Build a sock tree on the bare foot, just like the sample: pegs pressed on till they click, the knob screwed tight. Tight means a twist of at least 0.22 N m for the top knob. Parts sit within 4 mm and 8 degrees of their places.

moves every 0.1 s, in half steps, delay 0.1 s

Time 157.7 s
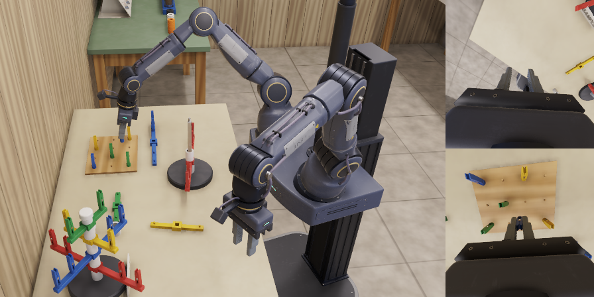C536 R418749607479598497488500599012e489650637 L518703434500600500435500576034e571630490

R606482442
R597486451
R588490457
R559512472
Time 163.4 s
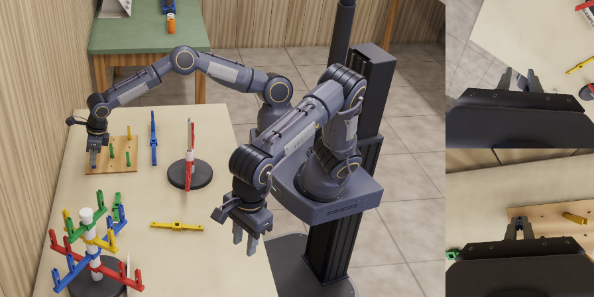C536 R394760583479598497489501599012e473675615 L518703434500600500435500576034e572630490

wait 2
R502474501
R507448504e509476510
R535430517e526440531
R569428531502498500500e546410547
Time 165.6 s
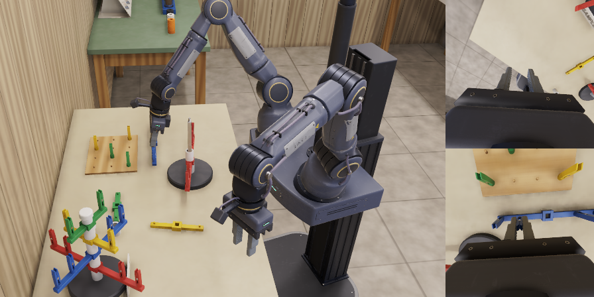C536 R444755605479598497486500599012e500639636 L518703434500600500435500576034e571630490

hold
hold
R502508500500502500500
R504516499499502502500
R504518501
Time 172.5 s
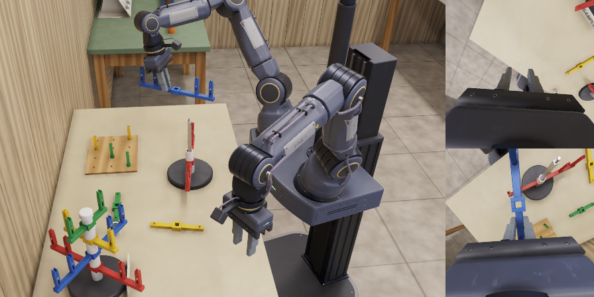C536 R461700607524597493472500404015e512638655 L518703434500600500435500576034e571630490

R559500420500466500500
R544500442498480500500
R530500462498488499500
R514500482
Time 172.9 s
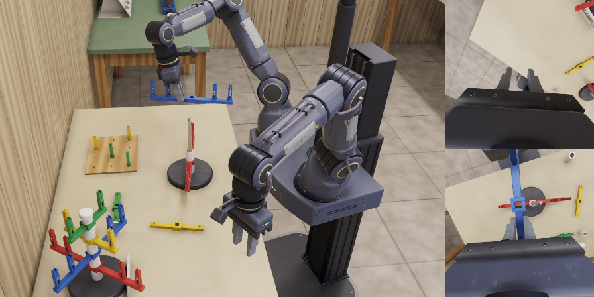C536 R474699589526597500498500400015e508638650 L518703434500600500435500576034e571630490

hold
hold
hold
hold
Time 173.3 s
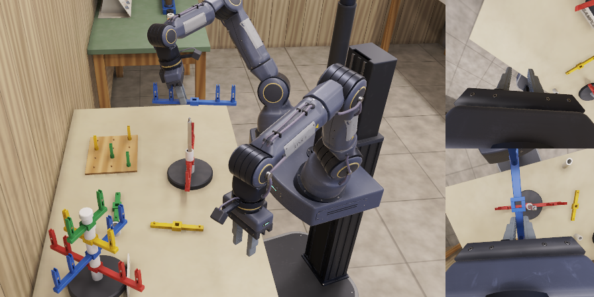C536 R475699588526597500499500400015e508638650 L518703434500600500435500576034e571630490

hold
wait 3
R496506484
R490516467
R487522460
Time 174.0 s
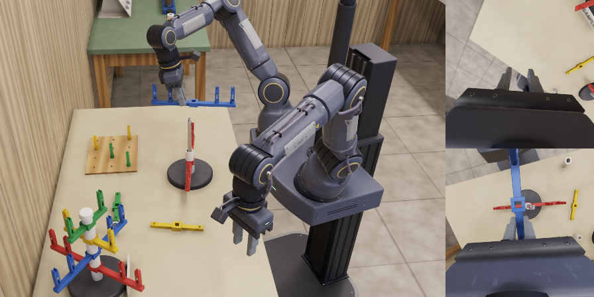C536 R474701585526596500499500400015e506639649 L518703434500600500435500576034e571630490

R487524462
R492526473500498500500
R496526484
R499522496
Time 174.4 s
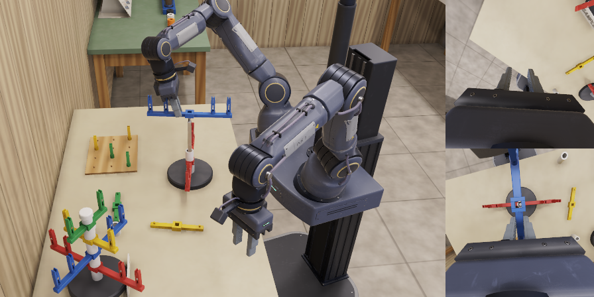C536 R471706578527596500500500400015e498643644 L518703434500600500435500576034e571630490

R500516500
R502512501
R502512501
R502506501
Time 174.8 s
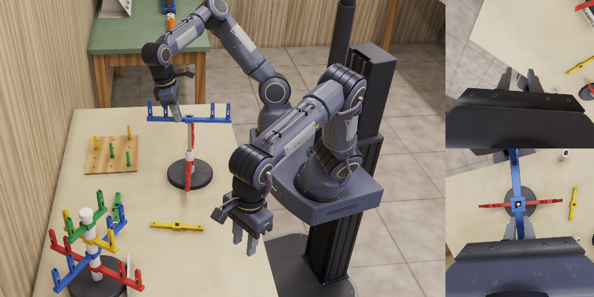C536 R471710578526596500500500400015e497645644 L518703434500600500435500576034e571630490

hold
hold
R502520501
R502544500
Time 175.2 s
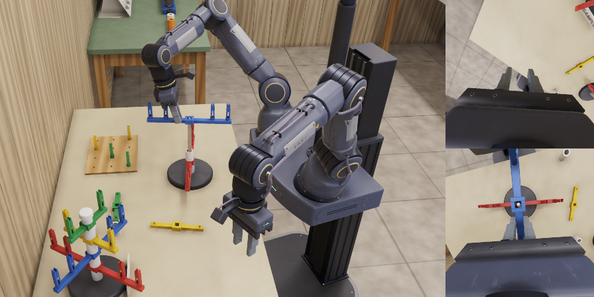C536 R471711578526596500500500400015e496645644 L518703434500600500435500576034e571630490

R502564501
R502576501
R502574501
R500564502
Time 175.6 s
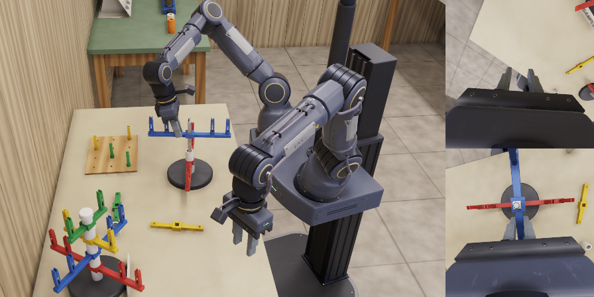C536 R471729578527596500500500400015e491650644 L518703434500600500435500576034e571630490

R500548502e480526501
R502536501
R502524501
R502516501
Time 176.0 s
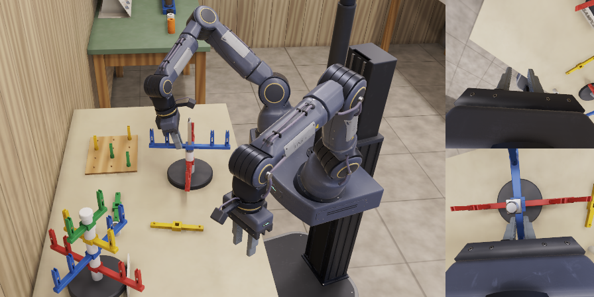C536 R471737578526596500500500400015e488654644 L518703434500600500435500576034e571630490

R502508501
hold
hold
R500498500500500500519
R500496500
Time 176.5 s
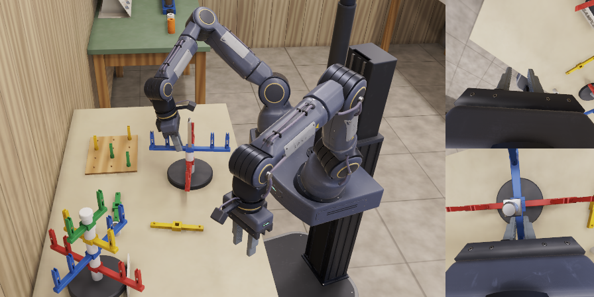C536 R471739578526596500500500400015e488655644 L518703434500600500435500576034e571630490

R500496502
R500494502
hold
R500492502
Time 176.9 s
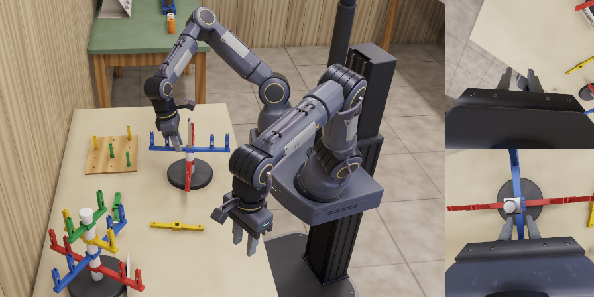C536 R471738578526596500500500400034e488655644 L518703434500600500435500576034e571630490

R496476501
R490456502
R482436502
R481426498500502502514
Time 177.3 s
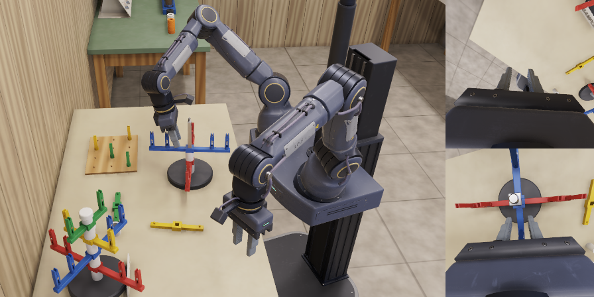C536 R469732578527596500500500400034e489653644 L518703434500600500435500576034e571630490

R497434468501510504500
R516454435502520508500
R530478407504538516500
R541494392505554521500
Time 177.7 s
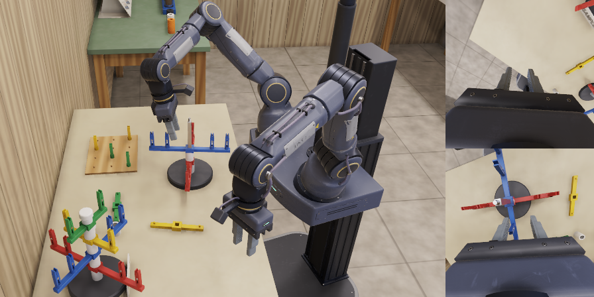C536 R470719565519598498483501402048e492647636 L518703434500600500435500576034e571630490

R545500395505562523500
R543500404509564522500e510482418
R547498411514566524500e513486405
R552498422515566521500
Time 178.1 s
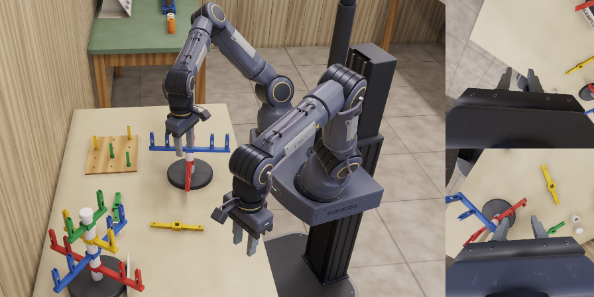C536 R479719545504600499444501417048e494643622 L518703434500600500435500576034e571630490

R564498438517568521500
R570502455520566516500
R579516467524568513500
R579536479523566511500
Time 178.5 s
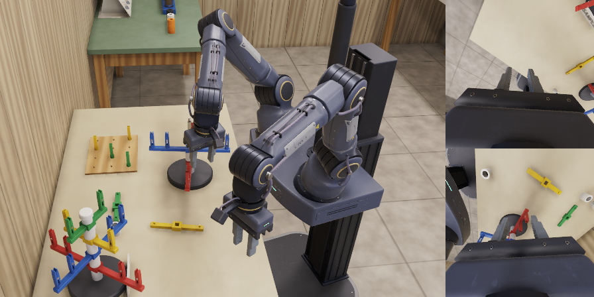C536 R493720532493599516411501455048e500641601 L518703434500600500435500576034e571630490

R585554493524566507500
R586568500525568502500
R585576505525564500500
R584582507522558499500
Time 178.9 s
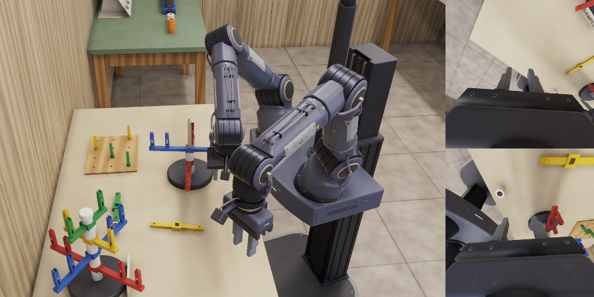C536 R511733530502593536400501505048e506645582 L518703434500600500435500576034e571630490

R567574505516544496500e495544452
R550566505509530496500
R527552502503514497500
R513538501
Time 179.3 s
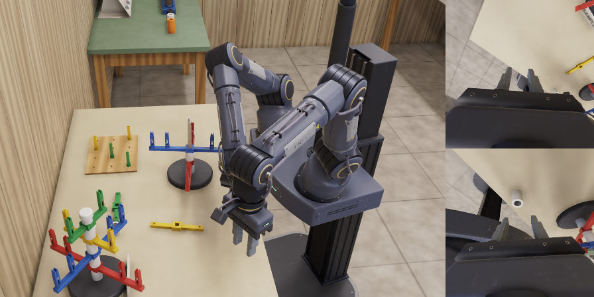C536 R524749530516588544406500533048e506654571 L518703434500600500435500576034e571630490

R504520501
hold
hold
hold
hold
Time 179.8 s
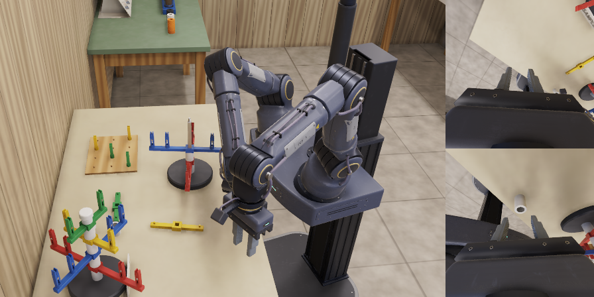C536 R525753530516588544406500534048e506657568 L518703434500600500435500576034e571630490

R499524502
R497550503
R496554501
R496544501500500502460
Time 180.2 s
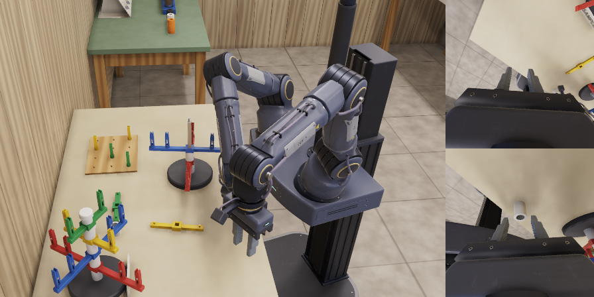C536 R525760530516588544406501534048e505660566 L518703434500600500435500576034e571630490

R499524502500500502460
R502510501498500500460
R502500501498500500462
R500498502
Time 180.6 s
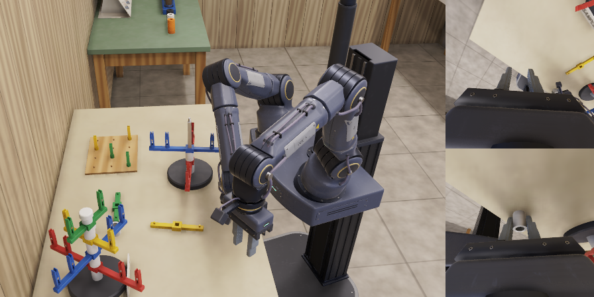C536 R524765530516588544406500534027e505663564 L518703434500600500435500576034e571630490

hold
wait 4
R501474504
R499444504500502500500
R491414514500514500500
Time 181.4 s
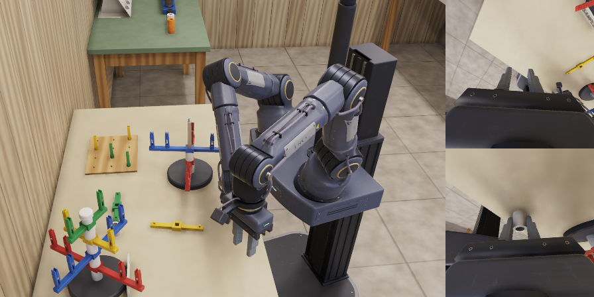C536 R524763530516588544406500534026e505662565 L518703434500600500435500576034e571630490

R480396527500528500500e487442569
R474384531500536498500
R477382526501540498500
R479382523502544500500
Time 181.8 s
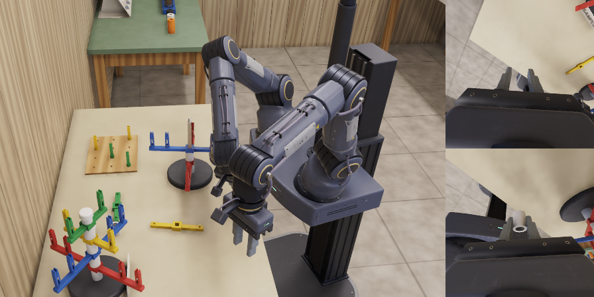C536 R520742534523589540413500550026e503649578 L518703434500600500435500576034e571630490

R475382526502548500500
R467390534500550500500
R457402543500550500500
R443420556501552498500
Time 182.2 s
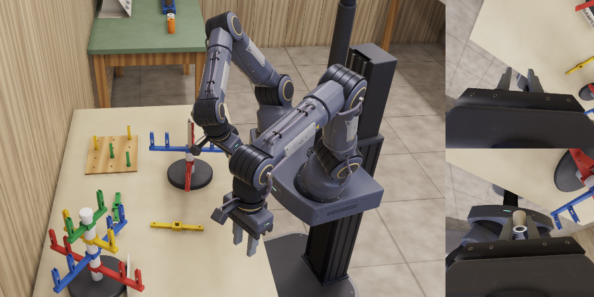C536 R514717540536589529436500577026e506638596 L518703434500600500435500576034e571630490

R433440567501552498500
R423464575500550500500
R418484581500546502500
R415496586500544500500
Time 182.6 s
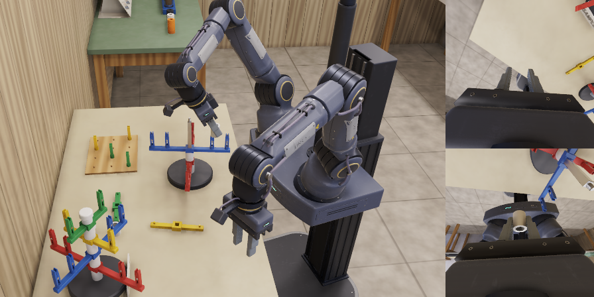C536 R497703556545588511475501597026e509632617 L518703434500600500435500576034e571630490

R417502583500538500500
R423504575502530500500
R433502565502524501500
R453500546500516502500
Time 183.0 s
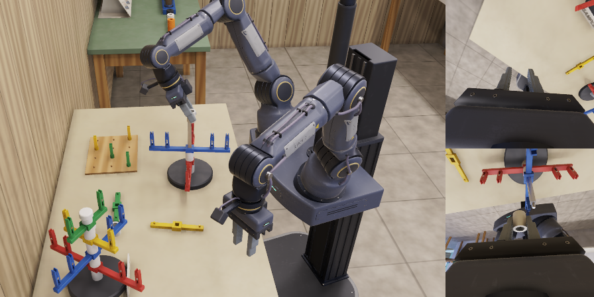C536 R481703571547588500500501600026e508632624 L518703434500600500435500576034e571630490

R472498529500508500500
R485498516500504500500
hold
R502500501
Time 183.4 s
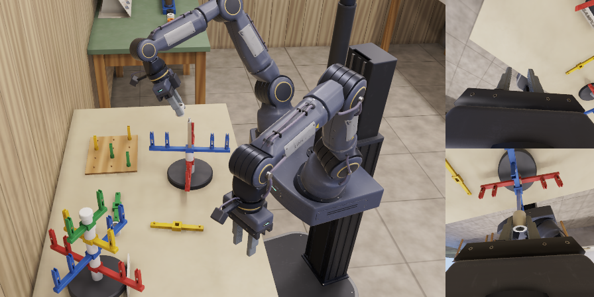C536 R473703578547588496508500600026e507633627 L518703434500600500435500576034e571630490

hold
hold
hold
R522502499
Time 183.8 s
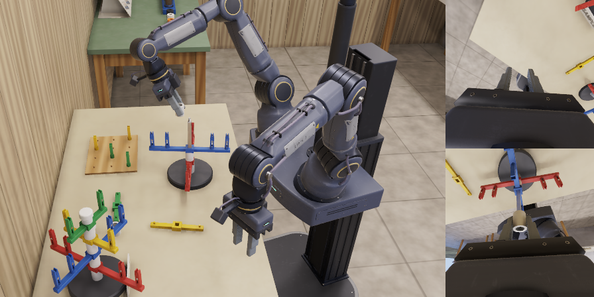C536 R473703578547588496508500600026e507633627 L518703434500600500435500576034e571630490

R542506494
R542514494
R528520498
R514522499500500500500
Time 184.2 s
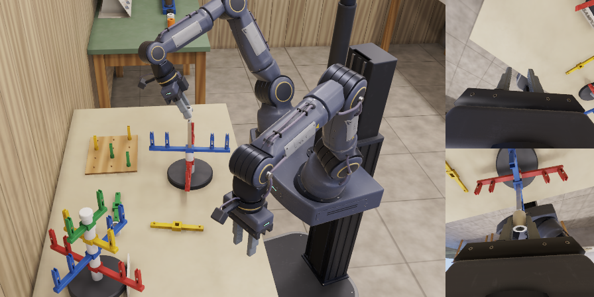C536 R480706577547588496508500600026e510631628 L518703434500600500435500576034e571630490

R504518501
R500514502
R503512503
hold
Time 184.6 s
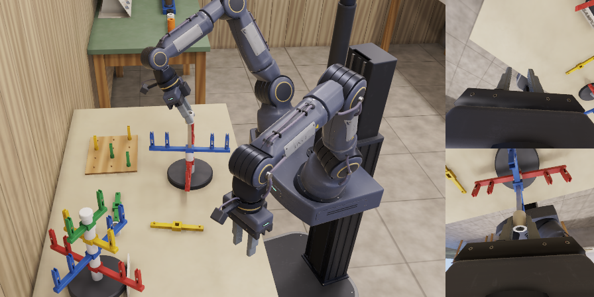C536 R481710577547588496508500600026e510631628 L518703434500600500435500576034e571630490

hold
hold
R500524500
R500554500
